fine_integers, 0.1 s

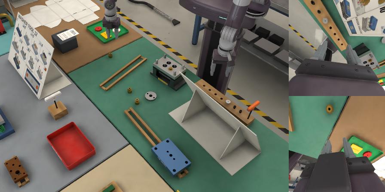R 367 -503 936, 1 1 -100, 40 -92 0, 39. L 398 193 1036, 1 0 -100, 50 -86 0, 60. Base. Camera 1430 481 1974, -55 -39 -74, -58 82 0
36743,-50300,93631,-30707,-6346,-111,3945,39789,19326,103551,-30324,-8197,-107,6026,0,0,0

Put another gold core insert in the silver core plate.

36762,-50212,93677,-30714,-6354,-104,3945,39795,19426,103531,-30332,-8204,-106,6026,2866,1302,-2
